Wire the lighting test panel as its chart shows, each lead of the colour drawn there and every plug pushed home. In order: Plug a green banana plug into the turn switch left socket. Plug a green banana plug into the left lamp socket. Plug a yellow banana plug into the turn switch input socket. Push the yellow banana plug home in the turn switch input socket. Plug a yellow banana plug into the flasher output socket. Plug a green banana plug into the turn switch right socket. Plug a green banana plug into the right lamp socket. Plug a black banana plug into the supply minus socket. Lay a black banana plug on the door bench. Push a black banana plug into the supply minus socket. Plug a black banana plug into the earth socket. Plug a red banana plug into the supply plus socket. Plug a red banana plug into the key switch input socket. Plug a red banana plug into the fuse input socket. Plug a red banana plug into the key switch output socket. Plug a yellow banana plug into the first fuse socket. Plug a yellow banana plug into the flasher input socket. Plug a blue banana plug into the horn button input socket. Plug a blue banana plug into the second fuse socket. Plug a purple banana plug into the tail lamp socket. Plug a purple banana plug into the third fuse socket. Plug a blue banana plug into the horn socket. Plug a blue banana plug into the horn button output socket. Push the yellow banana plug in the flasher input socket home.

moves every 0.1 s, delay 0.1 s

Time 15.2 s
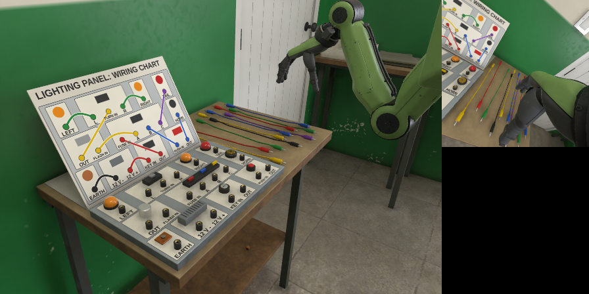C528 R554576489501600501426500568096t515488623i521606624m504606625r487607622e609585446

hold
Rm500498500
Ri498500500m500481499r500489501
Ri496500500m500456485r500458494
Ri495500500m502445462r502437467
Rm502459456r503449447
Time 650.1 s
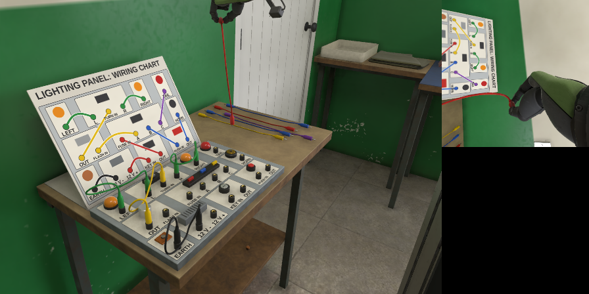C528 R498533480482565574403478497000t515538624i519559626m506545563r490543555e572473502

R487503475493488500500i503471486e484478495
R492501483494492500500
R495501488495494500500t505524489i504474488e531546508
R496500488495494501500t505521491i504478491e532552506
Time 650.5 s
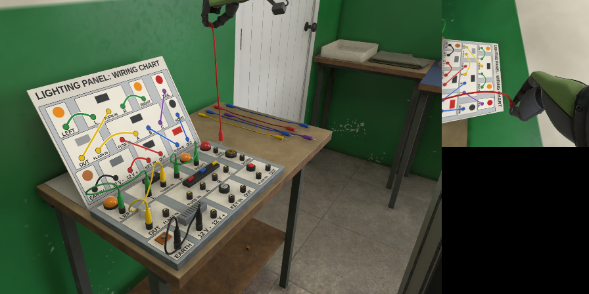C528 R493534470471571564404477483000t515538624i516559626m506545563r490543555e568466501

R495499487495493501500t505520492i504479492m500500499
R491499480493491501500
R488502472489488501500t502513496i501486495
R487503471487488501500
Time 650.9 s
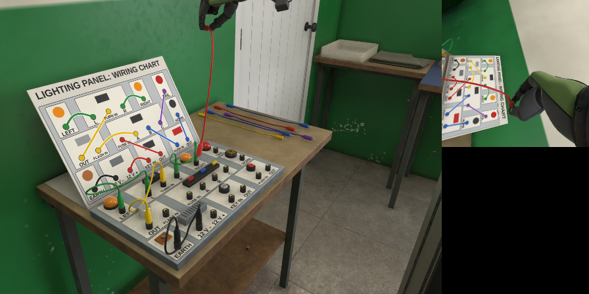C528 R491534462463576553407473474000t516538624i519559627m507545562r490543555e574476502

R488503474485488501500t502514495i499484494
R488503478484488501500t503518493i502482493
R487504481483489500500t504521492i504480492m500500501
R488505483483490499500t503524490i504477490
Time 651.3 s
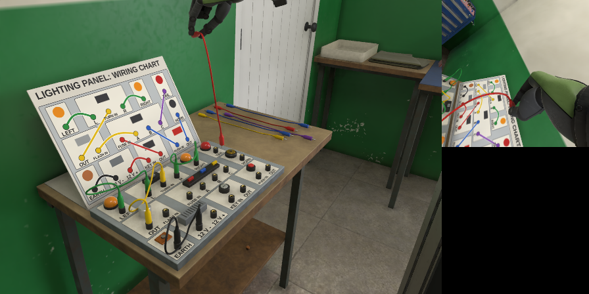C528 R485536450455585528413465465000t516537624i516559626m507545562r490543555e573474502

R489506486483490498500t504526488i504474488
R491505489483491497500
R494504492483491496500t505523491i500477490
R498505494484491495500t504514495i501486495m500500499
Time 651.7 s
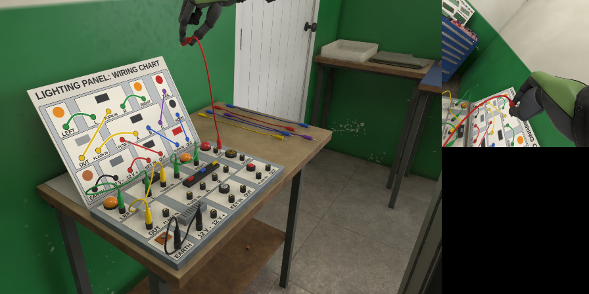C528 R481537444456590500417459462000t516538624i516559626m507545563r490543555e573474502

R501505496485491493500t503514495i502487495
R504506498486491491500
R507506499487491490500t501514495
R510506500487492489500
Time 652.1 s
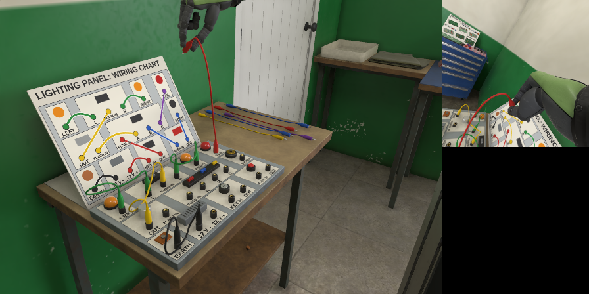C528 R483540441468591475417460460000t518537624i516559626m507545562r490543555e572472502

R512506503488492487500
R515507505489493486500
R513505504492495488500
R507502502
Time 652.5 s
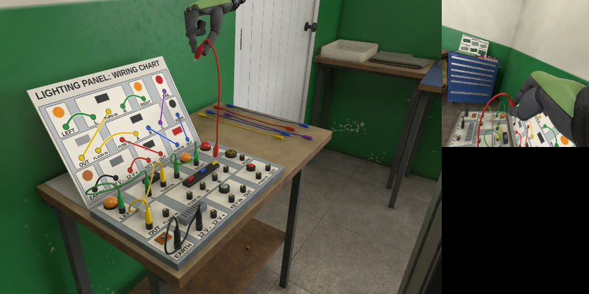C528 R489542442489589457415468457000t517538624i516559626m507545562r490543555e570469501

hold
R501499499500500499500
hold
Rt500513495m500500501
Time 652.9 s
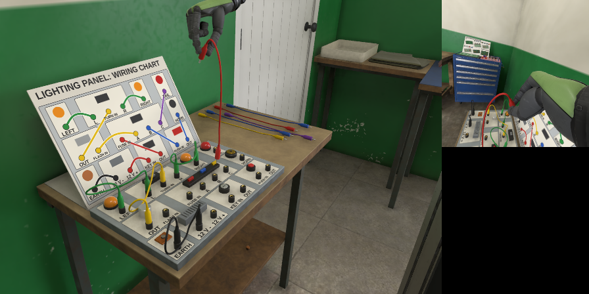C528 R491542442492589455414471457000t517538624i516559626m507545562r490543555e569468501

hold
hold
hold
hold
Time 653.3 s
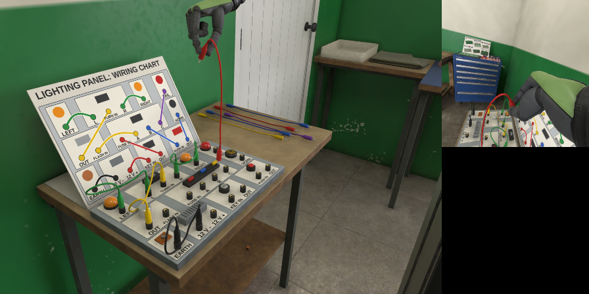C528 R491542442492589455414471457000t517537624i516559626m507545563r490543555e569468501

hold
hold
hold
hold
